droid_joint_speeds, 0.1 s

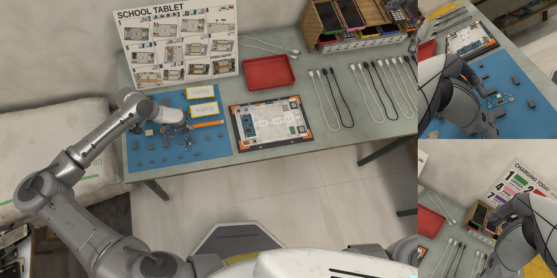R joints 82 81 -42 96 -95 92 -146, 592 -324 466, 0 0 -100, 100 0 0, 104, tips 9 -10 133, 25 112 135, 7 113 135, -11 113 131. L joints 41 61 -47 107 106 -66 -39, 529 228 37, -23 -7 -97, -12 99 -4, 14, tips 16 -30 123, 17 -73 124, 7 -47 80, -11 -43 72. Torso joints 732. Base. Camera 159 132 956, 36 -1 -93, -6 -100 -1

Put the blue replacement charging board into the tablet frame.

[0.00, 0.00, 0.00, 0.00, 0.00, 0.00, 0.00, 0.00, 0.000, 0.000, 0.000, 0.000, 0.000, 0.000, 0.000, 0.000, 0.000, 0.000, 0.000, 0.000, 0.00, -0.04, -0.04, 0.06, -0.02, -0.03, -0.03, 0.86, 0.000, 0.000, 0.000, 0.000, 0.000, 0.000, 0.000, 0.000, 0.000, 0.000, 0.000, 0.000, 0.000, 0.000, 0.000, 0.00]
